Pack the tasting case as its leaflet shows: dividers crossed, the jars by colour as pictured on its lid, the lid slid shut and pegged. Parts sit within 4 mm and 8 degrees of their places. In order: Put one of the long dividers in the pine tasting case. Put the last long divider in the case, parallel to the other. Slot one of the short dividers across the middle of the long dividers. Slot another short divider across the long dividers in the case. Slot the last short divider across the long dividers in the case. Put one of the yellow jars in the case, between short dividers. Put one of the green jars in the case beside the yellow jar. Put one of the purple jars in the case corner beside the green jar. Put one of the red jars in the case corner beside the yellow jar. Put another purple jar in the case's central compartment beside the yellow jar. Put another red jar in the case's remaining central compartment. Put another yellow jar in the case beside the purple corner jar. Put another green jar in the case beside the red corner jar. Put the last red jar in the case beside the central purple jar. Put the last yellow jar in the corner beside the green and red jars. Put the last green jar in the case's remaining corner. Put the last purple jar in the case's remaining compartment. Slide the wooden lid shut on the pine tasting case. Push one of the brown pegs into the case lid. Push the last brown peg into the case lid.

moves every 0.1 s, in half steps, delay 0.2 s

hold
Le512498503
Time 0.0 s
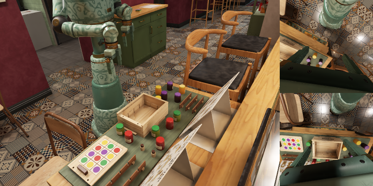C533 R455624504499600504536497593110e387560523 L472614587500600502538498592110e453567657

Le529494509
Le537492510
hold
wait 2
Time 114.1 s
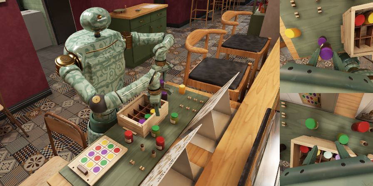C533 R515673456512599497476500403058e442632432 L524663526499600499412499453041e545612594

R496520399502534509500 L446490412498476500500
R494522406500532508500 L444492411498476500500
R494522419501528506500 L446494414498476500500
R497522442499520504500 L450496421498478502500
R500520465499514504500 L457500429498482502500
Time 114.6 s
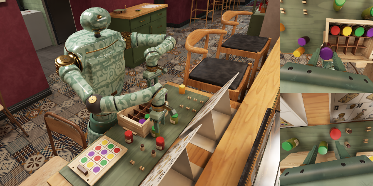C533 R514678429503600497447498415058e440630430 L509661503499600499425499434041e544607565

R499512485 L467504447500486500500
R498502498498502500500 L479506467498490500500
R500498502 L489504483
hold
hold
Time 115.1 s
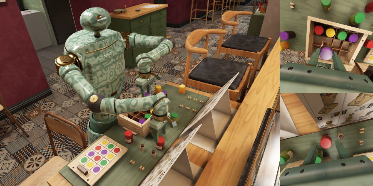C533 R513682419499600497438497422058e441630431 L499661486500600499435499424041e537605546

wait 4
L500498502
hold
hold
L500526502
R498502500 L498554502502500500500
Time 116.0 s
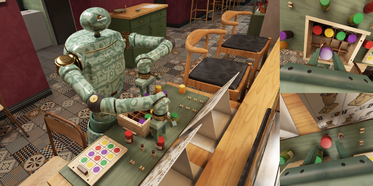C533 R513682420499600496438497422058e441630431 L498662486499600498436498423041e537605546

R500512502 L498568502
R500520502 L498566500
R500524502 L500558502
R500524502 L500554502
R500518502 L500544500
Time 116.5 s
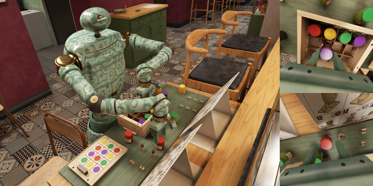C533 R513685420499600496438497422058e441631431 L498677486499600499436499423041e537615546

R500512502 L500534500
L500518502
L500504502
hold
R498498500500500500460 L500500500500500500514
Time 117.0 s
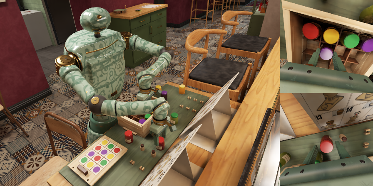C533 R513689420499600496438497422058e441633432 L498686486499600499436498423041e536623546

R498500500500500500460 L500500500500500500505
R500500502500500500460
R500500502500500500490
R500500502500500500490
R500500502500500500490
hold
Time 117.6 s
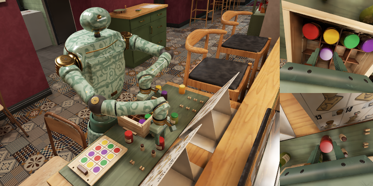C533 R513689420499600496438497422041e441633432 L499686486499600499436498423046e536623546

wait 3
R497466505500510498500 L500472502500500500512
R495434511500520498500 L503446505
R488412524500526500500 L520440521
R481414541502528502500 L542454542
R475422558500530502500 L562468559
R468434571500532500500 L574478570
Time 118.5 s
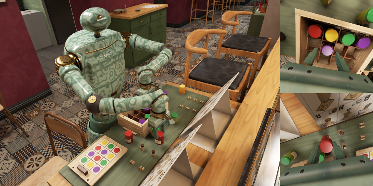C533 R512678423500600496429497430041e439629429 L500677488499600499436498423058e538617548

R462450579502532500500 L578486573
R458462587502532502500 L579490575
R457474591502530502500 L579496575
R456480593502532502500 L581498576
R455488592502532502500 L581500576
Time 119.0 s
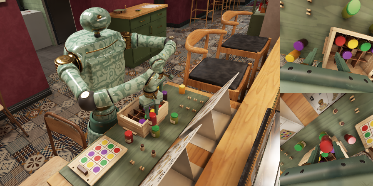C533 R503663441499600496412497452041e434620423 L520672505499600498436498423058e545613572

R457494589502530502500 L577504575
R461500583502528500500 L580508573
R468504571500524500500 L582510574
R476510552500520500500 L580514573
R484510533500514502500 L578516573
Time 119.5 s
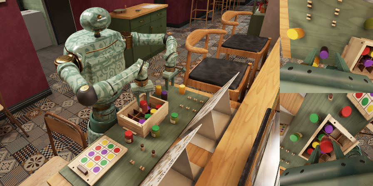C533 R492661465498600497402497478041e435613422 L542672525499600498436498423058e544614596

R490506518 L573520568
L566522560
L548524544
L527524525
L512516511
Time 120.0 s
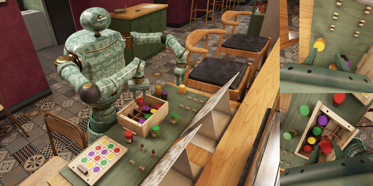C533 R488663473497600497401496489041e438612424 L562677543498600499436498423058e540615611

hold
L500498502
hold
R500504500
R500526500e498532502
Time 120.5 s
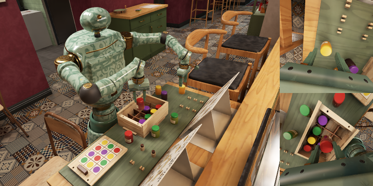C533 R488663473497600497401496488041e438612424 L566681547499600499436498423058e539616613

R500552502502500498500e493552503 L498500500
R498564502e491556504 L500510498498500500500
R498564500 L500520498
R498560500 L500526500
R498554500 L500524500
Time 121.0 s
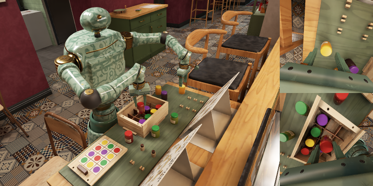C533 R488674473497600498401497488041e436623425 L566682546499600498436498423058e539617613

R498544500 L498516500
R498534502 L498510500
R498518502
hold
hold
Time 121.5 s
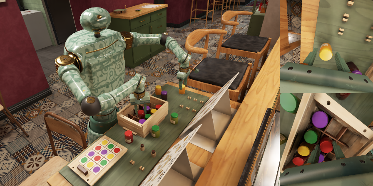C533 R488686473497600498401497488041e435631426 L566687546499600498436498423058e539619612

R500500500500500500514 L500500502500500500460
R500500500500500500505 L500500502500500500460
L500500500500500500460
hold
hold
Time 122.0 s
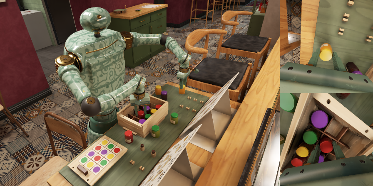C533 R488687473497600498401497488041e434631426 L566687546499600498436498423041e539619612

hold
hold
hold
R500472500 L490468492500494498500
R497444497500496500512 L478436479500488500500
R486440478500486500500 L458424460500484500500
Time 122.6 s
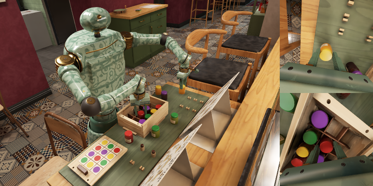C533 R488687473497600498401497488046e435630426 L566687546499600498436498423041e539618612

R475452457500478500500 L441434444500482500500
R463468436500470500500 L433444434500482500500
R458478425500466502500e430500464 L430452431500480502500
R455488420500466502500 L426460430500480502500
R455492416500466500500 L426466430500482500500
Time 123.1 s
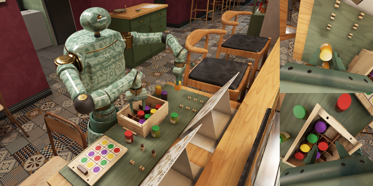C533 R484675465498600498404498473058e428623420 L554671535500600498447498415041e542614606

R453496416500466500500 L424470427500482500500
R453500416500466500500 L424474427500480502500
R455502416498466500500 L424478427500480502500
R455504418498466500500 L425480426500482500500
R458504423498468502500 L423480423500482500500
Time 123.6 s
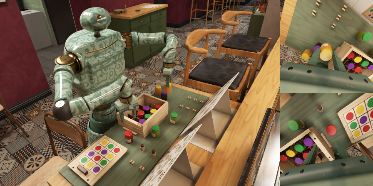C533 R472673442499600498417498444058e406625413 L534663516500600498464498407041e546609587

R462504432500472502500 L425482426500482502500
R471502448500478500500 L423486425498480502500
R481502465500486500500 L423488425498480500500
R489500483498492500500 L423490423498482500500
R497500495 L424492421498482502500
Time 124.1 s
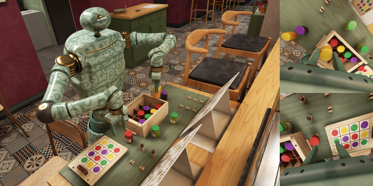C533 R461674423499600497436497423058e390625412 L512658494500600498483498401041e541601556

L425496426498482500500
L423500425500480500500
L428504430500482502500
L436508436498484502500
L453516454496488499500
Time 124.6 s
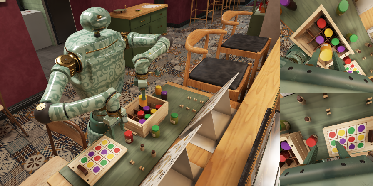C533 R461674421500600496438497422058e389625412 L491658474501600499500499400041e527598532

L471518473498492500500
L487512487
hold
hold
hold
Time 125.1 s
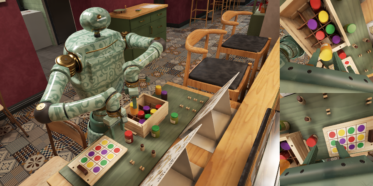C533 R461674421500600496438497422058e389625412 L482661465501600498509498400041e521600525

L500526500
L500554500
L500566500
L500564500
L498560502
